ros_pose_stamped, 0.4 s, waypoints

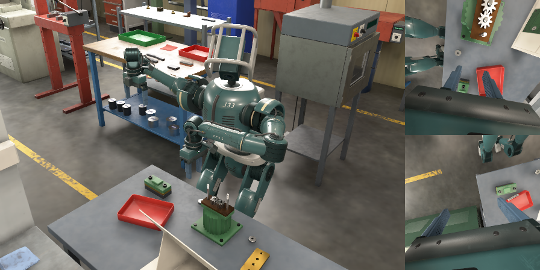R 308 -330 1164, 0 0 -100, 0 100 0, 110. L 403 107 1011, 1 0 -100, 100 1 1, 48. Base. Camera 1287 913 1867, -66 -57 -50, -65 76 0
right_pose: {position: {x: 0.3080, y: -0.3305, z: 1.1643}, orientation: {x: 0.000, y: 1.000, z: 0.001, w: 0.000}}
right_gripper: {position: 0.1100}
left_pose: {position: {x: 0.4033, y: 0.1070, z: 1.0108}, orientation: {x: 0.703, y: 0.712, z: 0.003, w: 0.004}}
left_gripper: {position: 0.0480}
base: {forward: 0.0000, left: 0.0000, turn_left: 0.000}

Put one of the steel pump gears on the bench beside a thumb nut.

right_pose: {position: {x: 0.3083, y: -0.3304, z: 1.1647}, orientation: {x: 0.000, y: 1.000, z: 0.000, w: 0.000}}
left_pose: {position: {x: 0.4057, y: 0.2039, z: 1.0194}, orientation: {x: 0.703, y: 0.712, z: 0.003, w: 0.000}}
base: {forward: 0.0001, left: 0.0000, turn_left: 0.000}
